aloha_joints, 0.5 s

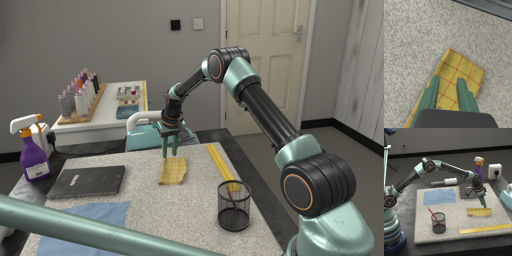R joints -18 54 67 40 3, 582 186 835, 31 10 -94, 25 -97 -2, 24. Camera -256 231 1293, 90 -14 -40, -17 -99 -4
[-0.310, 0.940, 1.165, 0.703, 0.059, 0.30]

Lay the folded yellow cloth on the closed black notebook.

[-0.369, 0.832, 1.457, 0.402, 0.148, 0.30]
